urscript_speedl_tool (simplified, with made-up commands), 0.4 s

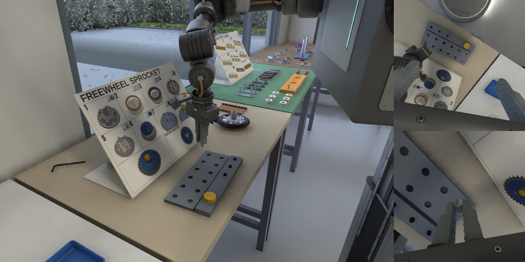R 14 402 733, -1 100 0, -57 0 82, 12. L 90 13 565, 0 100 0, -19 0 -98, 110. Base. Camera 1358, 0 45 89, 100 0 0

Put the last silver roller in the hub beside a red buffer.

right: speedl(in_tool([-0.201, 0.135, -0.008, 0.00, 0.00, 0.00]), a=5)
right: rq_move(255)
left: speedl(in_tool([0.000, 0.000, 0.000, 0.00, 0.00, 0.00]), a=5)
left: rq_move(0)
set_base([0.000, 0.000, 0.000])
